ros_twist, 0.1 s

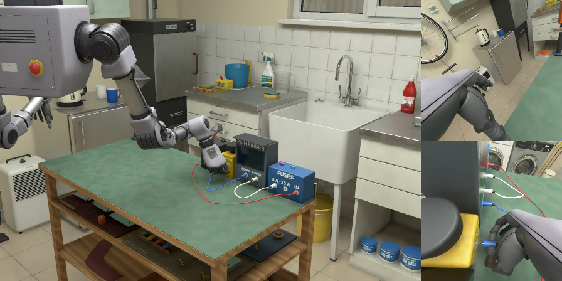R 476 -476 31, 47 -5 -88, -71 -62 -35, 1, tips 15 34 108, 22 55 110, 5 45 62, -12 43 56, -28 40 50. L 501 329 188, 11 -13 -99, -83 -56 -2, 96, tips 15 12 123, 26 -105 124, 5 -106 125, -16 -106 122, -40 -102 103. Base. Camera -1200 -834 741, 92 22 -32, 23 -97 0

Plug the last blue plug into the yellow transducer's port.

right_twist: {linear: {x: 0.005, y: -0.015, z: 0.005}, angular: {x: 0.00, y: 0.00, z: -0.08}}
right_gripper: {position: 0.000}
right_thumb: {thumb_x: -0.001, thumb_y: -0.038, thumb_z: 0.030}
right_index: {index_x: 0.000, index_y: 0.040, index_z: 0.030}
right_middle: {middle_x: 0.000, middle_y: 0.000, middle_z: 0.000}
right_ring: {ring_x: 0.000, ring_y: 0.000, ring_z: 0.000}
right_little: {little_x: 0.000, little_y: 0.000, little_z: 0.000}
left_twist: {linear: {x: 0.000, y: 0.000, z: 0.000}, angular: {x: 0.00, y: 0.00, z: 0.00}}
left_gripper: {position: 0.096}
left_thumb: {thumb_x: 0.000, thumb_y: 0.000, thumb_z: 0.000}
left_index: {index_x: 0.000, index_y: 0.000, index_z: 0.000}
left_middle: {middle_x: 0.000, middle_y: 0.000, middle_z: 0.000}
left_ring: {ring_x: 0.000, ring_y: 0.000, ring_z: 0.000}
left_little: {little_x: 0.000, little_y: 0.000, little_z: 0.000}
cmd_vel: {linear: {x: 0.000, y: 0.000}, angular: {z: 0.00}}
